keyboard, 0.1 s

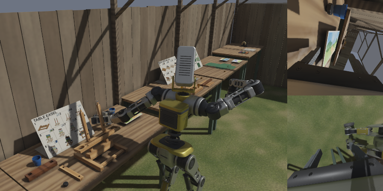R 654 787 1643, -11 98 -14, -62 -18 -76, 88. L -277 958 1855, 57 25 78, 15 -97 20, 92. Base. Camera 1036, 0 38 93, 100 0 0

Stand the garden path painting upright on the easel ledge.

L> d1 f1
